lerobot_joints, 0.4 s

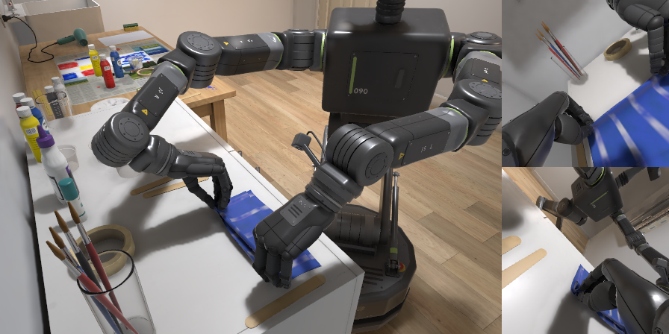R joints 114 37 -120 43 -25 109 46, 554 -310 27, 2 27 -96, -71 68 17, 0, tips 14 39 125, 19 52 126, 4 49 126, -13 47 121, -28 49 110. L joints 100 -11 -78 36 80 -49 0, 693 -169 28, 11 -13 -99, -69 70 -17, 0, tips 15 -39 125, 22 -51 126, 4 -50 125, -12 -47 122, -28 -49 109. Torso joints 168. Camera 1052 -94 482, -79 -22 -58, -25 97 -4
{"right_j1.pos": 113.9, "right_j2.pos": 37.3, "right_j3.pos": -120.2, "right_j4.pos": 42.5, "right_j5.pos": -24.8, "right_j6.pos": 108.5, "right_j7.pos": 46.3, "right_grip.pos": 0, "right_thumb_x.pos": 14.1, "right_thumb_y.pos": 39.1, "right_thumb_z.pos": 124.7, "right_index_x.pos": 19.5, "right_index_y.pos": 52.1, "right_index_z.pos": 125.5, "right_middle_x.pos": 4.1, "right_middle_y.pos": 49.5, "right_middle_z.pos": 126.0, "right_ring_x.pos": -12.5, "right_ring_y.pos": 46.9, "right_ring_z.pos": 121.2, "right_little_x.pos": -28.0, "right_little_y.pos": 49.5, "right_little_z.pos": 109.6, "left_j1.pos": 99.7, "left_j2.pos": -10.6, "left_j3.pos": -78.5, "left_j4.pos": 35.7, "left_j5.pos": 80.0, "left_j6.pos": -49.1, "left_j7.pos": 0.4, "left_grip.pos": 0, "left_thumb_x.pos": 14.9, "left_thumb_y.pos": -38.5, "left_thumb_z.pos": 124.8, "left_index_x.pos": 21.6, "left_index_y.pos": -50.9, "left_index_z.pos": 125.8, "left_middle_x.pos": 4.4, "left_middle_y.pos": -49.9, "left_middle_z.pos": 125.1, "left_ring_x.pos": -12.4, "left_ring_y.pos": -47.1, "left_ring_z.pos": 121.9, "left_little_x.pos": -27.9, "left_little_y.pos": -48.9, "left_little_z.pos": 109.2, "t1.pos": 168.5}

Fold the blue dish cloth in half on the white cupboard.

{"right_j1.pos": 113.5, "right_j2.pos": 36.7, "right_j3.pos": -120.2, "right_j4.pos": 41.3, "right_j5.pos": -25.1, "right_j6.pos": 108.8, "right_j7.pos": 45.8, "right_grip.pos": 0, "right_thumb_x.pos": 18.9, "right_thumb_y.pos": 72.7, "right_thumb_z.pos": 108.1, "right_index_x.pos": 19.1, "right_index_y.pos": 34.4, "right_index_z.pos": 116.8, "right_middle_x.pos": 5.0, "right_middle_y.pos": 38.4, "right_middle_z.pos": 120.0, "right_ring_x.pos": -12.5, "right_ring_y.pos": 46.7, "right_ring_z.pos": 121.1, "right_little_x.pos": -28.0, "right_little_y.pos": 49.5, "right_little_z.pos": 109.6, "left_j1.pos": 99.6, "left_j2.pos": -11.4, "left_j3.pos": -78.3, "left_j4.pos": 34.2, "left_j5.pos": 80.1, "left_j6.pos": -48.6, "left_j7.pos": -0.4, "left_grip.pos": 0, "left_thumb_x.pos": 18.9, "left_thumb_y.pos": -72.5, "left_thumb_z.pos": 108.1, "left_index_x.pos": 19.0, "left_index_y.pos": -29.9, "left_index_z.pos": 115.5, "left_middle_x.pos": 5.0, "left_middle_y.pos": -41.9, "left_middle_z.pos": 120.8, "left_ring_x.pos": -12.4, "left_ring_y.pos": -47.6, "left_ring_z.pos": 121.9, "left_little_x.pos": -27.7, "left_little_y.pos": -49.4, "left_little_z.pos": 109.1, "t1.pos": 168.5}
